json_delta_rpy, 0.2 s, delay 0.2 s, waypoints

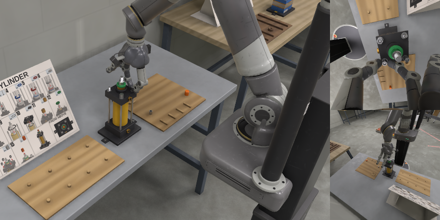R 559 1 219, 0 0 -100, 97 -23 0, 14, tips 0 -20 176, 30 120 161, 0 17 178, -30 123 158. Base. Camera -253 967 1101, 44 -65 -62, -78 -62 10

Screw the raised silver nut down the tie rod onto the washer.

{"arm": {"position": {"x": -0.2, "y": 0.3, "z": 0.3}, "rotation": {"roll": 0.0, "pitch": 0.0, "yaw": -19.3}, "grip": 0.00, "thumb": {"thumb_x": 0.0, "thumb_y": 8.5, "thumb_z": -2.6}, "index": {"index_x": 0.0, "index_y": 1.9, "index_z": -1.5}, "middle": {"middle_x": 0.0, "middle_y": -13.0, "middle_z": -4.1}, "ring": {"ring_x": 0.0, "ring_y": -3.3, "ring_z": 2.8}}, "base": {"forward": -0.4, "left": -0.1, "turn_left": 0.0}}
